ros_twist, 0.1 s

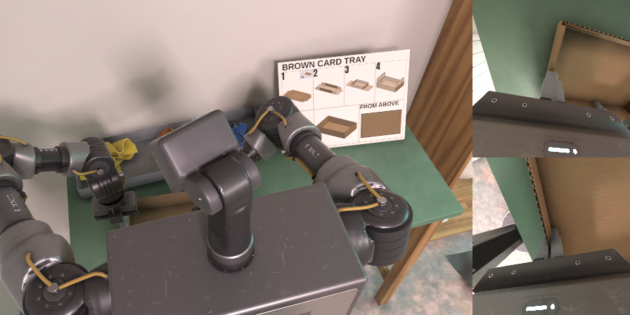R 335 48 20, 2 25 -97, 100 -8 0, 2. L 457 226 79, 0 0 -100, -8 -100 0, 0. Base. Camera -244 54 1203, 59 -14 -79, -25 -97 -2

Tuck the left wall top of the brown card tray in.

right_twist: {linear: {x: 0.000, y: 0.000, z: 0.000}, angular: {x: 0.00, y: 0.00, z: 0.00}}
right_gripper: {position: 0.000}
left_twist: {linear: {x: -0.003, y: 0.001, z: -0.026}, angular: {x: 0.00, y: 0.00, z: 0.00}}
left_gripper: {position: 0.000}
cmd_vel: {linear: {x: 0.000, y: 0.000}, angular: {z: 0.00}}
